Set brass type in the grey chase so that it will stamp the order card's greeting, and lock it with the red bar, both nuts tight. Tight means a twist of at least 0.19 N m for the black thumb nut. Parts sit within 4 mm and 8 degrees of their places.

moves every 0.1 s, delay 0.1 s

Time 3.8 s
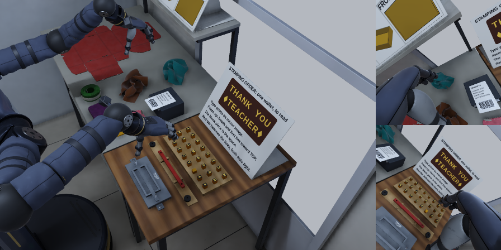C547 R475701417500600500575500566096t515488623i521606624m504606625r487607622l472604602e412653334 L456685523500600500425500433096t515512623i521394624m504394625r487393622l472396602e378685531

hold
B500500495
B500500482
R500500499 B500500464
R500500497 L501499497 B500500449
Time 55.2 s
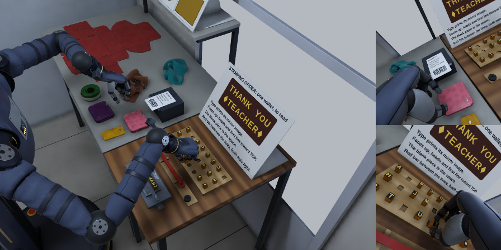C547 R499751440504600502587495549003t515532624i516558625m507544571r490540563l479540557e440725359 L436732500512597479413500450011t515472624i515435625m506456574r490460566l478461559e366706563

R450495489m500500497l501501498e488498474
R446499488m500500497r500500497l500501498
R446501488t501511497m500500497l500500498
R452505489m500500497r500501497l500500498
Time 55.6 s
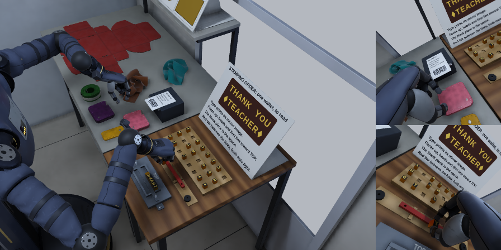C547 R477748436505600502587495549003t515533624i517558625m507544568r490540560l479540554e435724348 L436732500512597479413500450011t515472624i515435625m506456574r490460566l478461559e366706563

R460509490
R476515492m500500497r500501498l500501498
R492517495
R499511498
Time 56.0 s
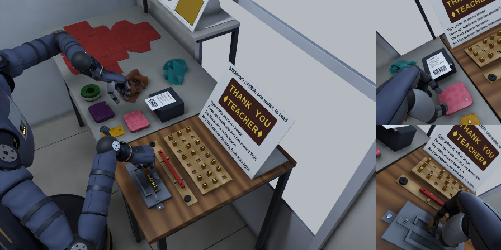C547 R463753432504600502587495549003t515533624i517558625m507544564r490541557l479541552e429725341 L436732500512597479413500450011t515472624i515435625m506456574r490460566l478461559e366706563

Rm500501499r499501499l500501499
hold
R499500500
Rt502512497r500502499
R501502499500502501500
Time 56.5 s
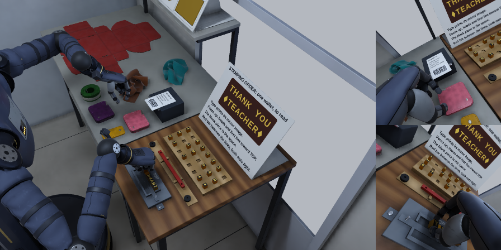C547 R463755432504600502587496549004t515533624i517558625m507545563r490542556l478542551e428725340 L436732500512597479413500450011t515472624i515435625m506456574r490460566l478461559e366706563

R501504499499503501500
R501504499499502500500
R502504500
R501504500
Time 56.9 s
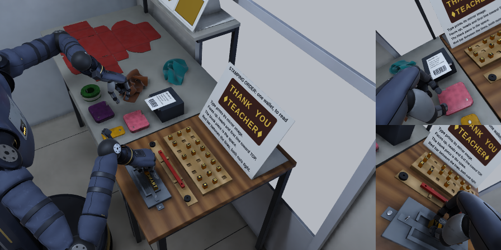C547 R464756431503600501588497547003t515533624i517558625m507545563r490543556l478542551e428726340 L436732500512597479413500450011t515472624i515435625m506456574r490460566l478461559e366706563

R500504500
hold
hold
hold
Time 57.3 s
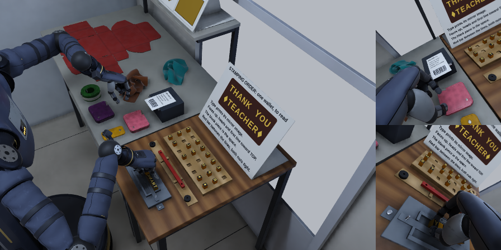C547 R464758431503600501588497547003t515533624i517558625m507545563r490543556l478542551e428727341 L436732500512597479413500450011t515472624i515435625m506456574r490460566l478461559e366706563

R500500500t501506498i500494498
R500501500t500499500i500499500
Rt500498500i500501500
R500499500t500497500i500503500
R500496499t500497500i500503500
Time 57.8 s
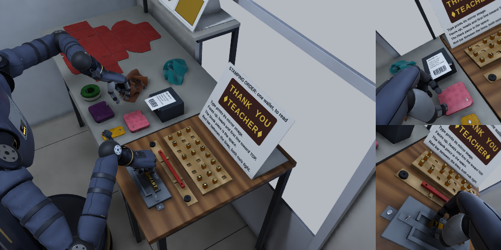C547 R464758431503600501588497547006t515531624i516559625m507545563r490543556l478542551e428727340 L436732500512597479413500450011t515472624i515435625m506456574r490460566l478461559e366706563

R501493500
R505486501t500499500i499503500m500500502r500499502l500499501
R513481502m500500504r500498506l501498505
R529486504i499502500m500499504r500498504l500498504
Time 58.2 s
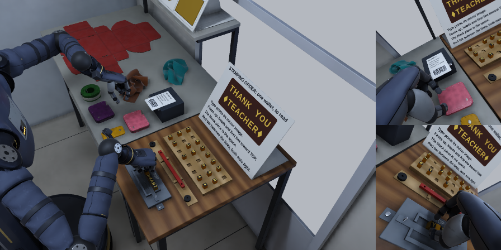C547 R465755431503600501588497547010t515529624i516562625m507545563r490543556l478542551e429726341 L436732500512597479413500450011t515472624i515435625m506456574r490460566l478461559e366706563

R544493506500499500500m500499507r500497504l501498504e512495513
R552498507m500500505r500498504l500499504e513496516
R554500507501499500500i500501500e513498519
R554500508501499499500m499500502
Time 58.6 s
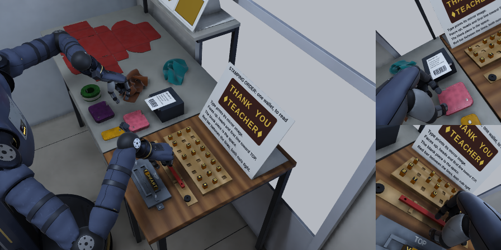C547 R482751433503600501588497548010t515528624i515564625m507544570r490540562l478539556e434724347 L436732500512597479413500450011t515472624i515435625m506456574r490460566l478461559e366706563

R554499508501499499500m499500502r500500502l501500502
R553501507501499499500
R549503506m500500502
R537508505r500501501
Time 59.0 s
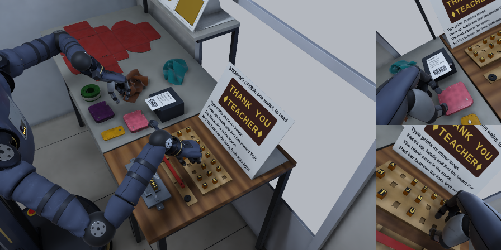C547 R506751437502600502587497549011t515528624i516565625m506544573r490539565l479539559e441723358 L436732500512597479413500450011t515472624i515435625m506456574r490460566l478461559e366706563

R524513503
R511515501
R503513500500500499500
R500511500
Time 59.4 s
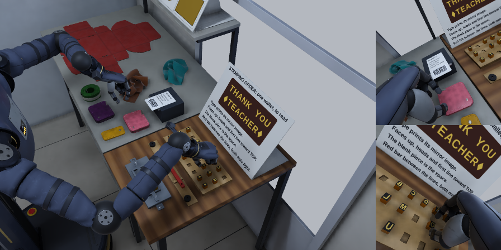C547 R518755438503600502587496549011t515528624i516565625m506544574r490540566l479539560e443723365 L436732500512597479413500450011t515472624i515435625m506456574r490460566l478461559e366706563

R499508500
R499504500
hold
R500500500
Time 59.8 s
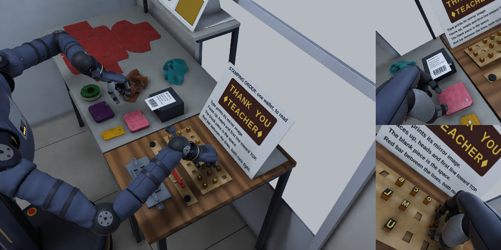C547 R517759438503600502587496549011t515528624i516565625m506544574r490540566l479539560e442724365 L436732500512597479413500450011t515472624i515435625m506456574r490460566l478461559e366706563

hold
Rt500504500i500496500
Ri500495500
Rt500504500i500495500
Rt500504500i500495500
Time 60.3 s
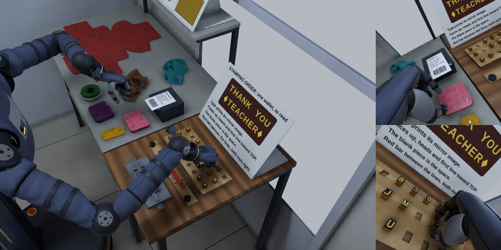C547 R518759438504600502587496549006t515531624i516561626m506544574r490540566l479539560e442725365 L436732500512597479413500450011t515472624i515435625m506456574r490460566l478461559e366706563

Rt500504500i501495500
Rt500501499i500498499
Rt500505498i501494497m500500499r500500499l500500499
R500500500t501510497i502490496m500500497r500500497l500500497
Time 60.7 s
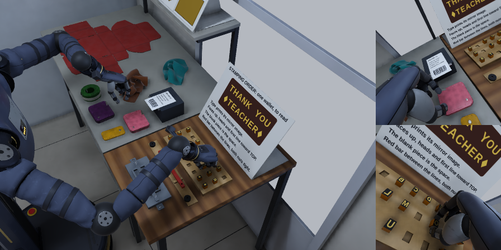C547 R518759438504600502587496549005t515532624i516559626m506544574r490540566l479539560e442724365 L436732500512597479413500450011t515472624i515435625m506456574r490460566l478461559e366706563

R500498500t501512496i502489496l501500497
R500491500m500500497r500500497
R498483500m500500497r500500497l501501497
R489478500t501511497m500500497
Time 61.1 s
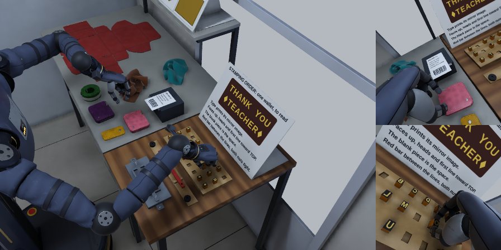C547 R518756438504600502587496549003t515533624i516558625m506544571r490540563l479539557e443724365 L436732500512597479413500450011t515472624i515435625m506456574r490460566l478461559e366706563

R477477499m500500497r500500497
R464484497m500500497r500500497l500500498e494496479
R455493497
R451499497m500500497r500501497l500500498
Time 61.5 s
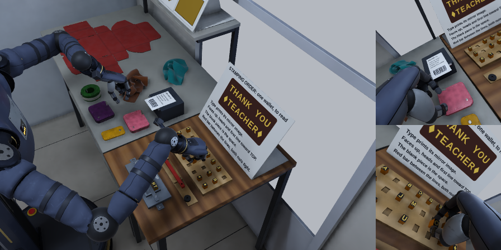C547 R505749438504600502587495549003t515533624i516558625m506544567r490540559l479540554e442722360 L436732500512597479413500450011t515472624i515435625m506456574r490460566l478461559e366706563

R451500497
R451500498
R450500498m500501498r499501499l500501499
R451500497
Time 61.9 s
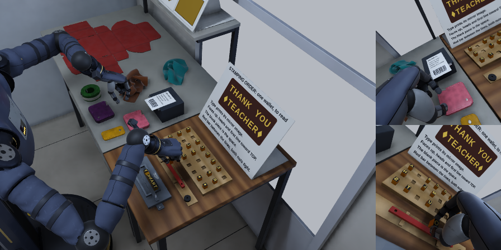C547 R484748437504600502587495549003t515533624i516558625m506544565r491541557l479540552e436724350 L436732500512597479413500450011t515472624i515435625m506456574r490460566l478461559e366706563

R452501497
R458506497t502511497i501490497m500500499r500502499l500501499
R467511497e493502490
R482514497
